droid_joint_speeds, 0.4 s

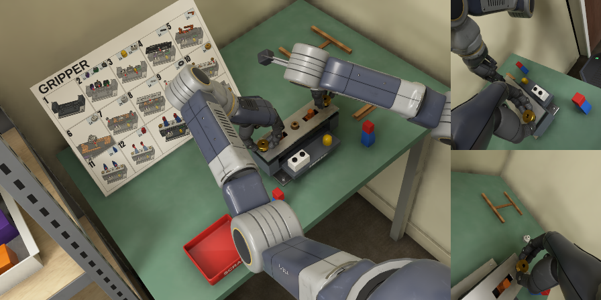R joints 1 49 -39 70 -10 -114 90, 571 -152 116, 0 0 -100, 37 -93 0, 21, tips 15 29 124, 24 64 126, 7 66 125, -10 40 66, -21 39 59. L joints -4 62 -13 38 49 -102 -91, 571 27 114, 0 0 -100, 35 94 0, 20, tips 15 -29 124, 24 -64 125, 6 -64 125, -10 -41 66, -21 -39 60. Torso joints 596. Base. Camera 37 369 940, 55 -26 -79, -60 -79 -16

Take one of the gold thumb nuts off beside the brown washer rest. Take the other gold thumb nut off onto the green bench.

[0.70, -0.35, -0.36, 0.79, 0.39, 0.84, -1.54, 0.96, 0.003, 0.024, -0.007, -0.001, -0.018, -0.005, -0.003, -0.019, -0.005, 0.000, 0.000, -0.007, 0.001, 0.000, -0.006, 0.03, -0.73, 0.15, 1.30, -0.52, 0.53, 1.77, 0.97, 0.000, -0.018, -0.005, 0.000, 0.011, -0.001, -0.002, 0.010, -0.001, 0.000, 0.000, -0.006, 0.002, -0.003, -0.006, 0.001, 0.000, 0.000, 0.000]
